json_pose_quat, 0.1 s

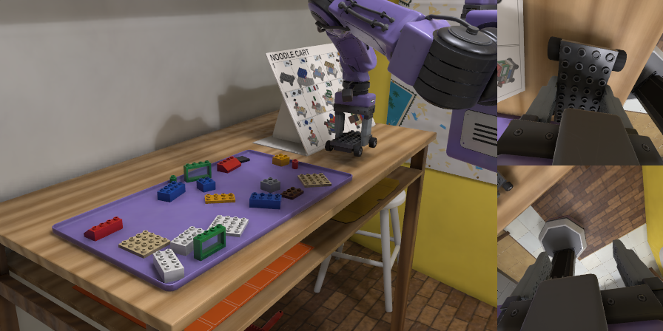R 402 -258 302, 0 0 -100, 0 -100 0, 94. L 543 6 56, -1 1 -100, -91 -42 0, 63. Camera -408 861 424, 82 -47 -34, -49 -87 0
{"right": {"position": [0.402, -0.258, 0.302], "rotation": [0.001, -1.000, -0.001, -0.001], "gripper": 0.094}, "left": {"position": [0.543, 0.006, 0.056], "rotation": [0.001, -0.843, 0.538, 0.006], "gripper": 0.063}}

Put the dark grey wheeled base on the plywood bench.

{"right": {"position": [0.401, -0.257, 0.303], "rotation": [0.001, -1.000, 0.000, -0.001]}, "left": {"position": [0.543, 0.000, 0.032], "rotation": [0.000, -0.840, 0.542, 0.000], "gripper": 0.053}}
